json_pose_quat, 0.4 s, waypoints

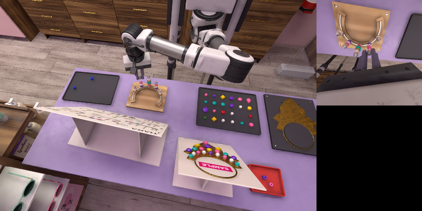R 501 -264 110, 0 0 -100, 36 -93 0, 13. Base. Camera 975 -77 714, -48 -10 -87, -19 98 -1
{"arm": {"position": [0.501, -0.264, 0.110], "rotation": [0.000, 0.983, 0.181, 0.002], "gripper": 0.013}, "base": [0.000, 0.000, 0.000]}

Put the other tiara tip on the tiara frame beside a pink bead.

{"arm": {"position": [0.501, -0.264, 0.096], "rotation": [0.000, 0.984, 0.180, 0.002], "gripper": 0.000}}
